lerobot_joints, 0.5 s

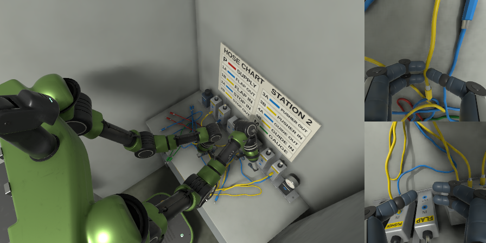R joints -16 33 65 -39 -113 -75, 632 -133 153, 0 0 -100, 17 99 0, 23, tips 0 -21 130, 12 19 130, -12 19 131. L joints -19 20 66 5 -114 13, 536 66 24, 20 0 -98, -97 13 -20, 0, tips 0 10 129, 12 -8 131, -12 -7 131. Torso joints 736. Base. Camera 212 -380 1277, 22 48 -85, 83 -54 -10
{"right_j1.pos": -15.7, "right_j2.pos": 33.3, "right_j3.pos": 65.1, "right_j4.pos": -38.9, "right_j5.pos": -112.5, "right_j6.pos": -75.2, "right_grip.pos": 18, "right_thumb_x.pos": 0.0, "right_thumb_y.pos": -20.9, "right_thumb_z.pos": 129.6, "right_index_x.pos": 11.5, "right_index_y.pos": 19.5, "right_index_z.pos": 130.4, "right_middle_x.pos": -11.5, "right_middle_y.pos": 19.4, "right_middle_z.pos": 130.8, "left_j1.pos": -19.1, "left_j2.pos": 20.2, "left_j3.pos": 66.1, "left_j4.pos": 4.6, "left_j5.pos": -114.3, "left_j6.pos": 13.1, "left_grip.pos": 0, "left_thumb_x.pos": 0.0, "left_thumb_y.pos": 9.8, "left_thumb_z.pos": 129.3, "left_index_x.pos": 11.5, "left_index_y.pos": -8.2, "left_index_z.pos": 130.8, "left_middle_x.pos": -11.5, "left_middle_y.pos": -7.4, "left_middle_z.pos": 131.1, "t1.pos": 736.1, "forward.pos": 0.0, "left.pos": 0.0, "turn_left.pos": 0.0}

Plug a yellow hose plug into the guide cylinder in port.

{"right_j1.pos": -15.7, "right_j2.pos": 33.4, "right_j3.pos": 65.0, "right_j4.pos": -38.9, "right_j5.pos": -112.4, "right_j6.pos": -75.1, "right_grip.pos": 18, "right_thumb_x.pos": 0.0, "right_thumb_y.pos": -20.6, "right_thumb_z.pos": 129.5, "right_index_x.pos": 11.5, "right_index_y.pos": 18.9, "right_index_z.pos": 130.2, "right_middle_x.pos": -11.5, "right_middle_y.pos": 19.1, "right_middle_z.pos": 130.7, "left_j1.pos": -21.4, "left_j2.pos": 11.8, "left_j3.pos": 83.6, "left_j4.pos": -5.3, "left_j5.pos": -113.1, "left_j6.pos": 5.6, "left_grip.pos": 0, "left_thumb_x.pos": 0.0, "left_thumb_y.pos": 2.1, "left_thumb_z.pos": 124.9, "left_index_x.pos": 11.5, "left_index_y.pos": -2.6, "left_index_z.pos": 127.5, "left_middle_x.pos": -11.5, "left_middle_y.pos": -1.2, "left_middle_z.pos": 127.9, "t1.pos": 736.1, "forward.pos": 0.0, "left.pos": 0.0, "turn_left.pos": 0.0}
